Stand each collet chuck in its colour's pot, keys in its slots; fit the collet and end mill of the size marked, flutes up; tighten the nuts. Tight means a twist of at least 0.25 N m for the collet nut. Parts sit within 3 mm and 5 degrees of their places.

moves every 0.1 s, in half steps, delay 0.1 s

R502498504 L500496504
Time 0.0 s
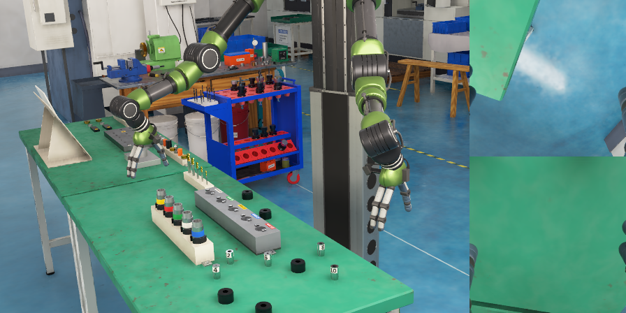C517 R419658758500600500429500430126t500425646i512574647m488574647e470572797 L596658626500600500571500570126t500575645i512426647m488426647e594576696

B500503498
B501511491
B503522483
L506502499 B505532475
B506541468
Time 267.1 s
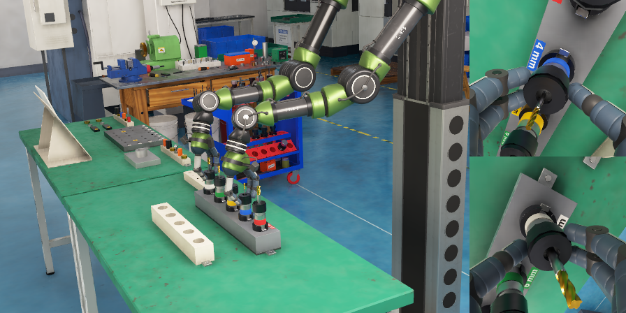C517 R470661743515598516563478575032t500474645i512523647m488524647e552591783 L499661682518598511418521447033t500525645i512476646m488476646e588585696

R500498500 Lt500489497i500508498m500509498
Li500509498m500510498
Lt500489497
Li500510497m500511497
R502498501501500503500t500509498i500493498m500493498 Lt500492498i500508498m500508498
R502496501t500503499i500497499m500498499 L503496499t500497499i500503499m500503499
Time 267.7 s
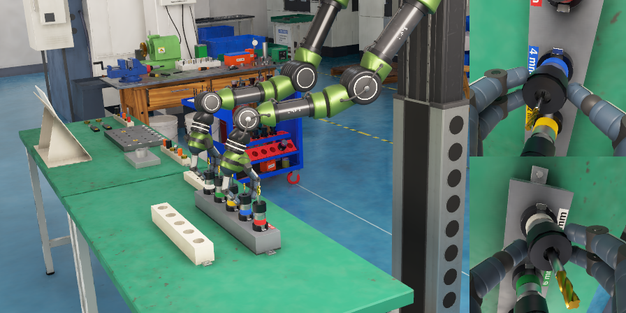C517 R470661743516598514571479567032t500474645i512523647m488524647e553591783 L499661682519598509412520457033t500525645i512476646m488475647e589585696

R502496501501492503500t500499500i500501500m500501500 L503494499500492500500t500501500i500499500m500499500
R504496500502452501500t500498500i500502500m500502500 L506494499500452500500t500502500i500498500m500498500
R506496499502404501500t500497500i500503500m500503500 L506496499500406500500t500503500i500497500m500497500
R506496499502368501500t500497500i500503500m500504500 L507496497500368500500t500503500i500497500m500497500
R506496499499352502500i500503500 L508498495500352500500
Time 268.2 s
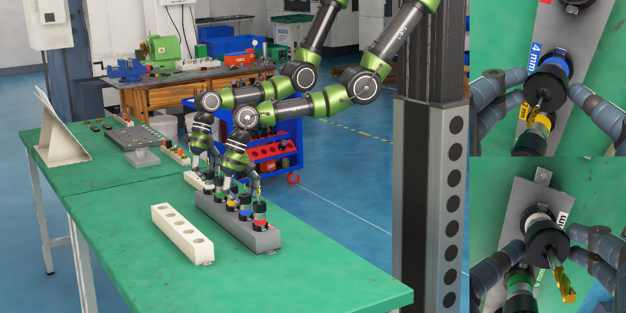C517 R471660743511598519548478585038t500471645i512526647m488526647e552591783 L500660683515598515429521433039t500528645i512473647m488472647e588584696

R506498499497346501500 L508498495499344502500t500502500
R506498499497344501500i500503500m500502500 L507498497497342501500t500501500i500499500
R506498499498342499500 L507498497497342501500i500499500
R507498500498342499500 L507498497498344499500
R506496501499342497500t500500501 L507496500498344499500
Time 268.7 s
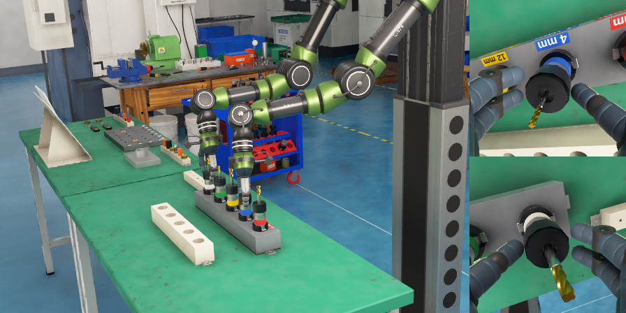C517 R471660744488598519449478583043t500469645i512529647m488530647e547588781 L500660683494598521525522406043t500530645i512471647m488470647e582580696

R506496501499342497500 L507496500499342497500t500501501
R506496501499344497500 L508496503499342497500
R507498504501344498500 L508496503501342498500
R507498504501344498500 L508498503501344498500
R504496505501342498500 L508496503501344498500
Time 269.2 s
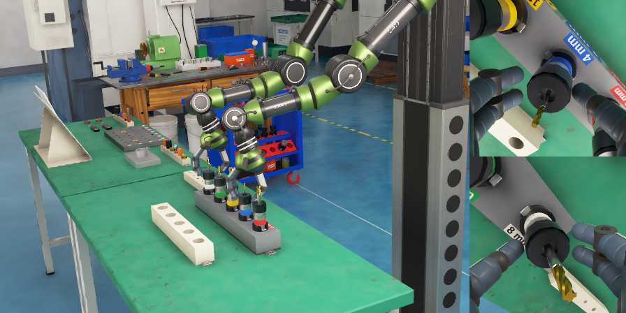C517 R471660744478598498403478493044t500469646i512530647m488530647e544585779 L500660683478598505595522478044t500531646i512470647m488470647e577575694

R502496504501342498500 L505496503501344498500
R502498504503342499500 L505498503501342498500
R502498504503344499500 L502498504503342499500
R502498504503344499500 L502498504503342499500
R501496503503342499500 L502496504503342499500
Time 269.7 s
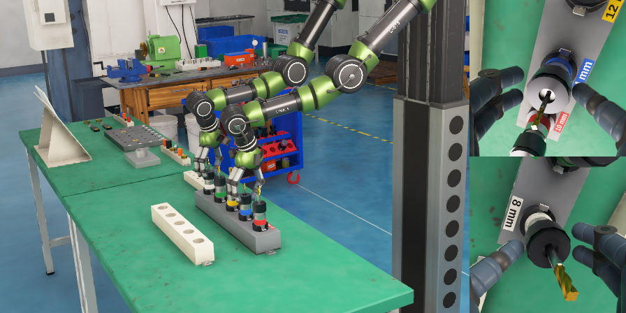C517 R471660744491597479460478411044t500469646i512530647m488530647e546586778 L500660683485597483564522574044t500531646i512470647m488470647e579577692

R499498502503342502500 L502498504503342499500
R499498502503342502500 L501498503502344501500
R500498500503342502500 L499498502503344502500
R500498500502342501500 L498498499502344504500
R498498499501342503500 L500498500502342504500
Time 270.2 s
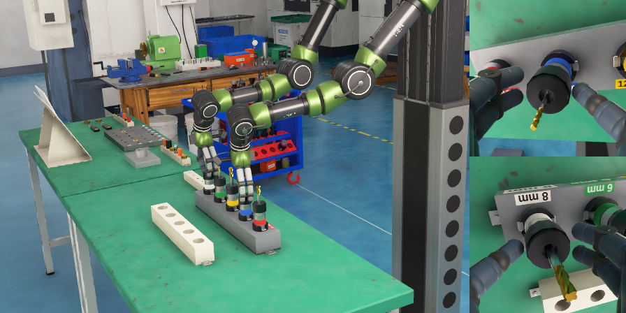C517 R471660744514598483561478424044t500469646i512530647m488530647e551589779 L500660683508598479464522591044t500531646i512470647m488470647e585582693

R498496499501344503500 L498498499501342503500
R499496497500352504500 L498498499501350503500
R498496499500392504500 L497496501502392504500
R498498499500438504500 L499498502502438504500
L501498503501474503500
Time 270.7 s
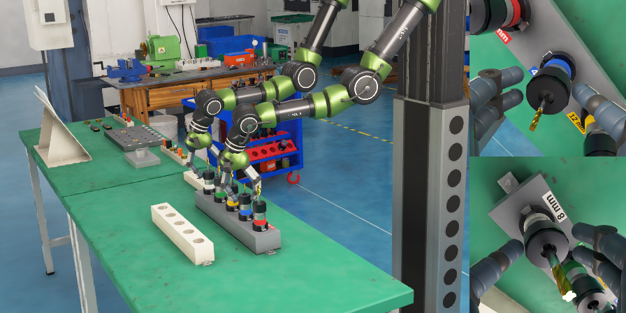C517 R470660743521598501598479506044t500469646i512530647m488530647e553591782 L499660683520598495405521523044t500531646i512470647m488470647e589585694

hold
R502498501
hold
hold
R503502502t500505500i500495500m500496500 L503500499t500495500i500504500m500505500
R503504502i500494500m500495500 Lt500494500i500505500
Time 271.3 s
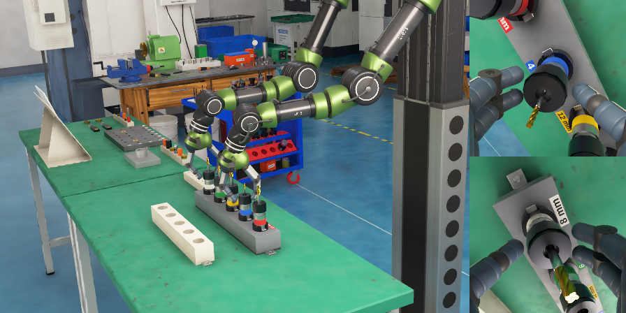C517 R470660744520598503597480513044t500469646i512530647m488530647e554591782 L499660683520598497403520516044t500531646i512470647m488470647e589585695

R503506502t500506500m500495500 L503502499t500494500i500505500m500506500
Rt500501500i500494500m500495500 Lt500494500i500505500m500506500
Rt500501500i500499500m500499500 Lt500497499i500502499m500503499
R503500499499508497500t500506498i500495498m500496499 L504500500500508500500t500492497i500506498m500506498
R503500502499548497500t500512496i500492497m500493498 L505500503498550499500t500487495i500509497m500510496
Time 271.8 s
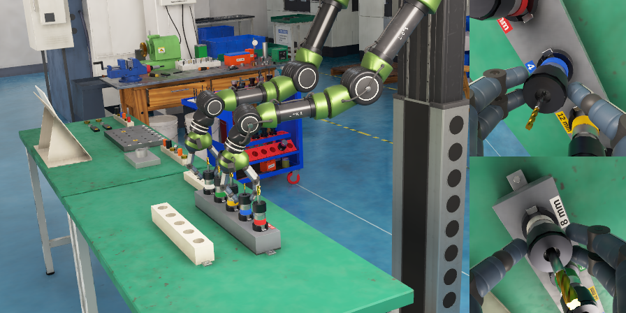C517 R470661744520598503597480512035t500473646i512524647m488525647e553591782 L499661683520598496403520517035t500526646i512474647m488474647e589585695

R502498504499594497500t500515495i500490497m500490497 L505498503499596497500t500486495i500510497m500510497
R504498505500630500500 L507498504501632498500t500487496
R507498504502648501500m500490497 L507498504500648500500m500510498
R507496504502656501500i500490497 L510498504502656501500i500509498
R507496504502658501500 L510498504502658501500
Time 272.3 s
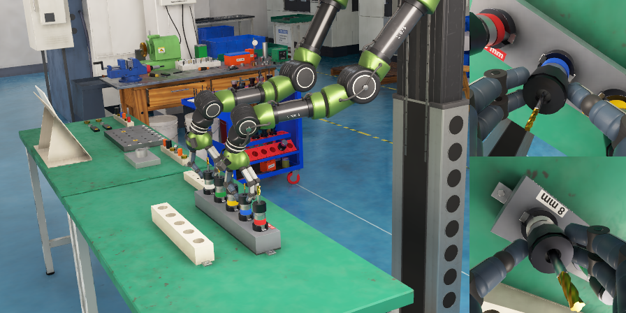C517 R470661744518597487581478446032t500475645i512523646m488525647e552590780 L499661683514597482438522575032t500525645i512476646m488476646e587583693

R506496501503658499500 L509498501503658499500
R506498501503658499500 L509498501504658498500
R506496501503658499500 L508498498502658497500
R506496501503658499500 L509498496501658498500
R504496500502658497500 L508498495501658498500
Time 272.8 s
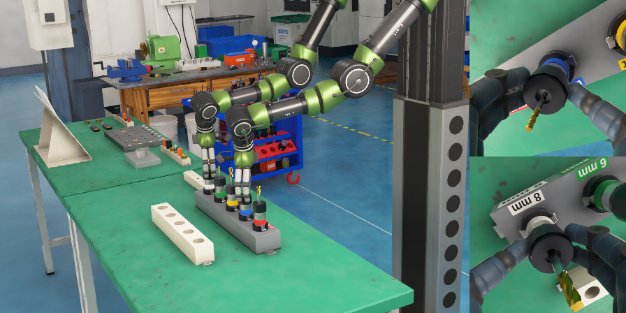C517 R471661744497598478490478403032t500475645i512523646m488525647e547586778 L500661683491598480538522590032t500525645i512476646m488476647e580577692

R506496499502656497500 L508496495499658497500
R506496499501656498500 L506498494499658497500
R504498498501656498500 L504496493499658497500
R504498498499658497500 L504496493498658499500
R504498498498658499500 L503496492498658499500
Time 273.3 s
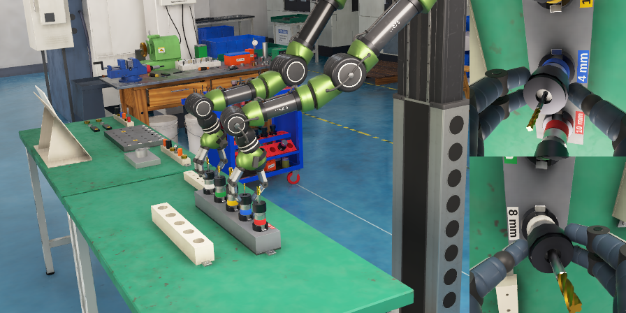C517 R471661744480598492410478463032t500475645i512523646m488525647e543584778 L500661683478598499597522509032t500525645i512476646m488476647e577574694

R502498497498660499500 L501498494496658500500
R502498497498660499500 L500498493496660500500
R502498497497660498500 L499496494496660500500
R499498497497658501500 L496496495497660501500
R499498497497658501500 L495496497497658501500
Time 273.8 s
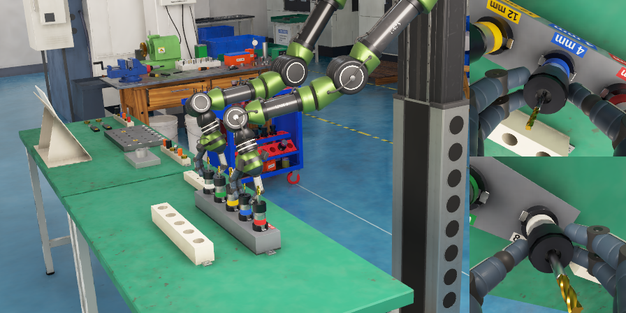C517 R471661743484598515425479563032t500475645i512523646m488525647e545587781 L500661682489598519553522418032t500525645i512476646m488476647e581578696

R498498499497660501500 L497496498496658502500
R498498499496660502500 L496496500498658503500
R497498501498660503500 L497498501498658503500
R499498502498658503500 L496496502498658503500
R499498502498650503500 L498496503498650503500
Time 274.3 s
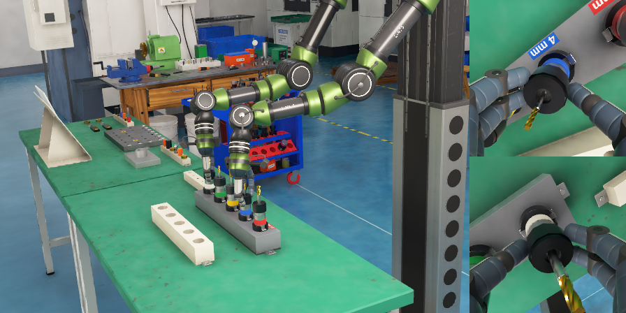C517 R471661743506598521521478595032t500475645i512523646m488525647e551590783 L500661682512598519452522415032t500525645i512476646m488476647e587584696

R499498502498610503500 L499496502498610503500
R500498500
L500496500501526503500
hold
hold
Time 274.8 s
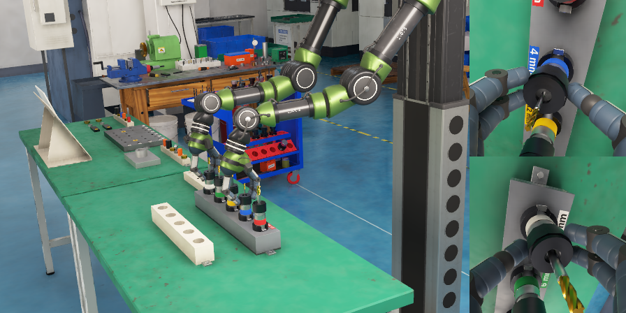C517 R470661743516598513570479568032t500475645i512523646m488525647e553591783 L499661682519598509412521456032t500525645i512476646m488476647e589585696

R503498499502502501500t500512497m500489496
hold
hold
hold
R502496501t500509498i500494498m500492498 Lt500491498i500507498m500508497
R503496499500490500500t500503499i500498499m500497499 L504494500500492500500t500497499i500503499m500503499
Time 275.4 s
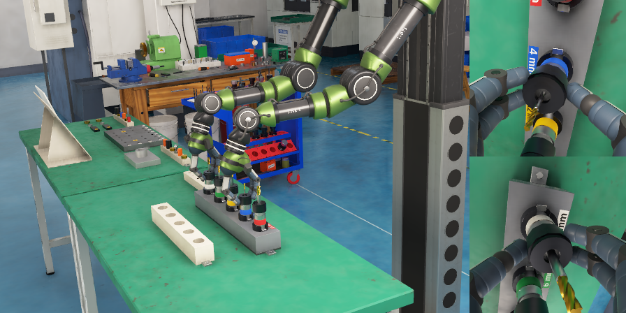C517 R470661743516598514572479567032t500474645i512523646m488525646e553591783 L499661682519598509412521457032t500524645i512475646m488475647e589585696

R504496500502450501500t500499500i500501500m500501500 L506494499500452500500t500501500i500499500m500499500
R506496499502404501500t500498500i500502500m500502500 L507494497500406500500t500502500i500498500m500498500
R507496497499368502500t500498500i500503500m500504500 L507496497500370500500t500503500i500497500m500497500
R507496497497352501500t500498500i500503500 L508498495500352500500t500503500i500496500m500496500
R506496499497346501500 L507498497499346502500i500497500
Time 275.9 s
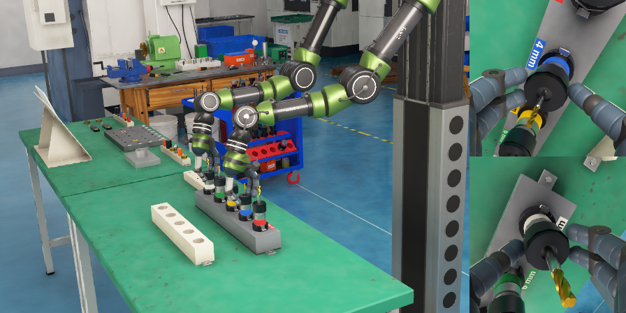C517 R471661743507598521530478593039t500470645i512525646m488527646e551590783 L500660682512598518444522420038t500528645i512473647m488473647e587584696

R506498499497344501500 L507498497497342501500
R506498499497342501500 L507498497497342501500
R507498500498342499500 L508498498498342499500t500501500
R507496500498342499500t500501500i500501500 L507498500498342499500
R506496501499342497500i500503500m500501500 L509496501499342497500
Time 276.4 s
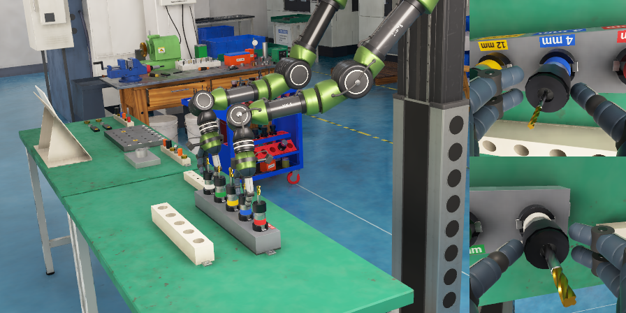C517 R471661744484598515432478570042t500469645i512527646m488529646e546587781 L500661683489598519544522413043t500530645i512470647m488470647e581579696

R506496501499344497500 L509496501499344497500
R505496503499344497500t500499500 L508496503499344497500
R507498504501344498500t500499500 L508496503501344498500
R504498505501342498500 L505496503501344498500
R504498505501342498500 L505496503501342498500
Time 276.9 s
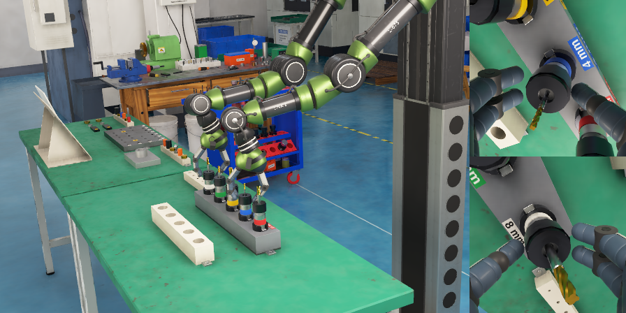C517 R471661744479598493406478473044t500469645i512530646m488530646e544585778 L500661683478598500598522498043t500530645i512470647m488470647e577575694

R502496504503342499500 L504498505501342498500
R501496503503342499500 L502498504501342498500
R501496503503342499500 L502498504503342499500
R501498503503342499500 L502496504502342501500
R499498502502342501500 L501496503502342501500
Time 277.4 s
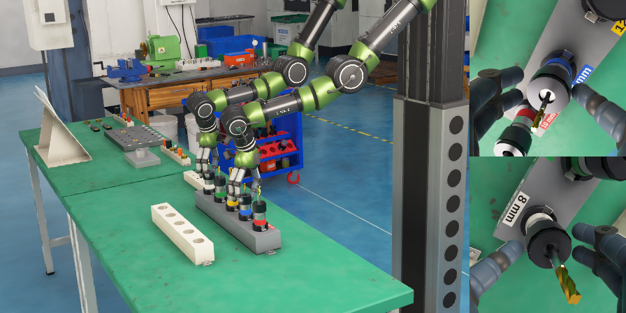C517 R470661744496598478481478404044t500469645i512530646m488530646e546586778 L500660683490598480547522586043t500531645i512470647m488470647e580577692

R499498502502344501500 L501498503502344501500
R499496502501344503500 L499498502503344502500
R500498500501344503500 L500498500503344502500
R500498500501342503500 L500498500501342503500
R499498497500342504500 L498498499501342503500
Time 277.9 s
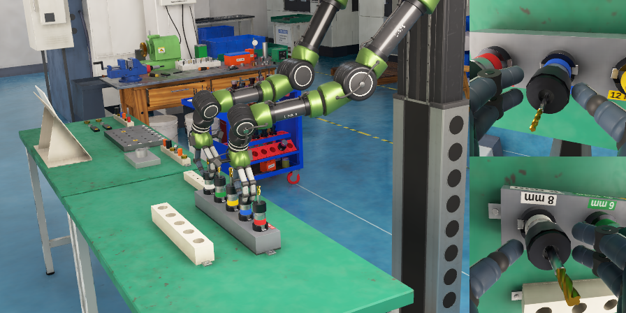C517 R470661744518597486576477439044t500469645i512530646m488530646e551590780 L500660683512598482446522581044t500531645i512470647m488470647e586583693

R499498497500350504500 L498498499501350503500
R498498499500392504500 L497496501501392506500
R497498501500438504500 L499498502500438504500
hold
hold
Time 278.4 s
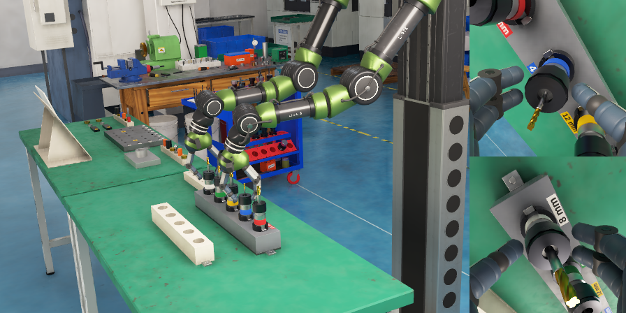C517 R470661744521598502597479511044t500469645i512530646m488530646e553591782 L499660683520598496404521519044t500531645i512470647m488470647e589585695

L503498499500498500500
hold
Rt500504500i500496500m500496500 Lt500496500i500504500m500505500
R503498499t500505500i500495500 L504502500i500505500m500506499
R503500499m500496500 L504504500t500496500i500505500
Rt500505500i500496500m500496500 Lt500496500i500505500m500501500
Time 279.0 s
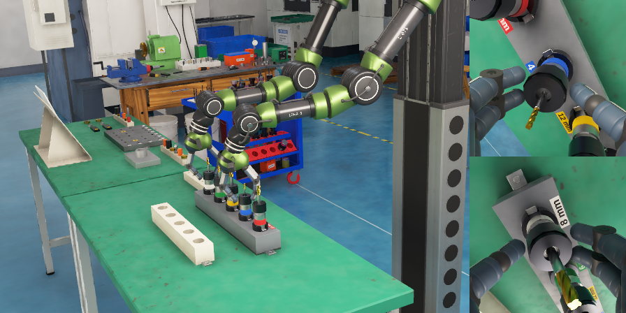C517 R470661744521598502597479513037t500472645i512526646m488527646e553591782 L499661683520598496404521517037t500527645i512474647m488473647e589585695

R503500499t500499500i500496500m500496500 Lt500496500i500505500
Rt500499500i500496500m500501500 Lt500499500i500501500m500501500
R504500500500508500500t500503500i500499500m500499500 L503500502501508498500t500497499i500503499m500504499
R503500502500548500500t500507498i500498499m500497499 L505500503501546498500
R505498503501592498500t500505499 L505500503501592498500
